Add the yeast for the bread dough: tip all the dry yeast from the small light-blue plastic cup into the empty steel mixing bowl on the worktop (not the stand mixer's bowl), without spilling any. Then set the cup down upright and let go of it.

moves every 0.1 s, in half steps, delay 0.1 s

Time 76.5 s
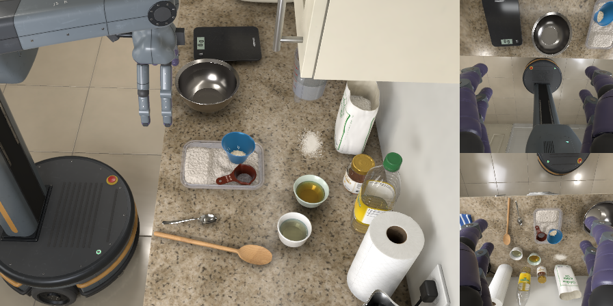C553 R468701444499600500501500600151t522413676i522587676m478587676r478413676e372638400 L473692545501600501500501400151t522588676i522412676m478412676r478588676e427673628

hold
R500496500 L500496500
R500484500e500484500 L500484500e500484500
R500470500e500468500 L500470500e500468500
R498458500e500458500 L498458500e500458500
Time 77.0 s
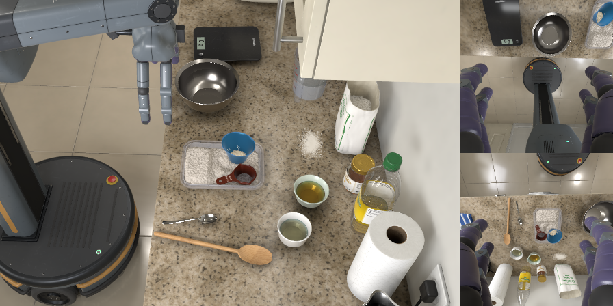C553 R469697443500600500501500600151t522413676i522587676m478587676r478413676e372635401 L473688545501600501500501400151t522588676i522412676m478412676r478588676e427670628

R498450500e500456502 L498450500e500456498
R500448500e500456502 L498448500e502456498
R500454500e500458500 L500454500e500456498
R500460500e500460500 L502460500e500458500
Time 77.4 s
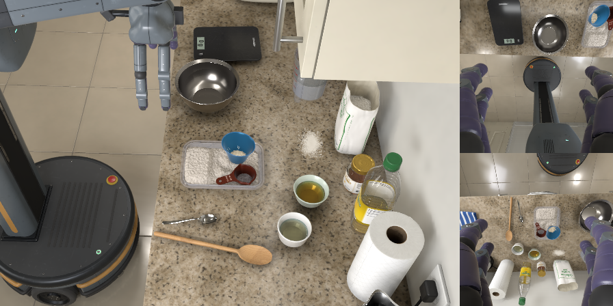C553 R468686443500600500501500600151t522413676i522587676m478587676r478413676e372625401 L473677545501600501500501400151t522588676i522412676m478412676r478588676e427660627

R500462500e500460500 L500460500e500460500
R498460500e500460500 L498460500e500460500
R498458500e500460500 L498460500e500460500
R498460500e500460500 L500460500e500460500
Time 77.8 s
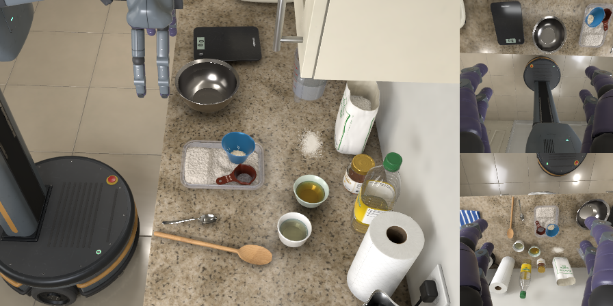C553 R468677443499600500501500600151t522413676i522587676m478587676r478413676e372617401 L473668545501600501500501400151t522588676i522412676m478412676r478588676e427651627

R500462500e500460500 L500462500e500460500
R500468500e502462498 L500468500e500464502
R500482500e502470498 L500480500e499474504
hold
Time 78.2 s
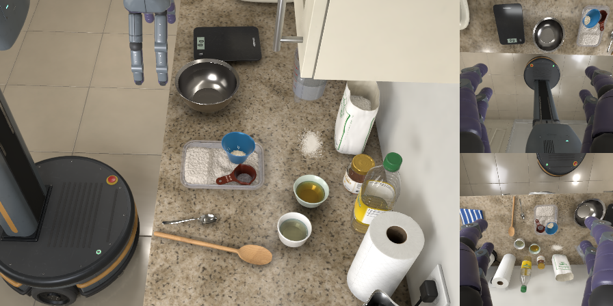C553 R468671443499600500501500600151t522413676i522587676m478587676r478413676e372608400 L473662545501600501500501400151t522588676i522412676m478412676r478588676e427643628

hold
hold
hold
hold
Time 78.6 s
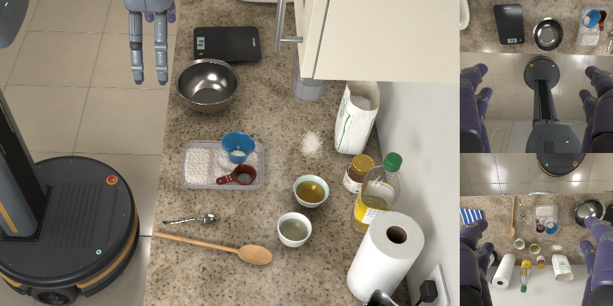C553 R468671443499600500501500600151t522413676i522587676m478587676r478413676e372608400 L473662545501600501500501400151t522588676i522412676m478412676r478588676e427643628

hold
R500498498
R501498494
R502498487502502498500
R501496482 L500500500
R500496478501502496500
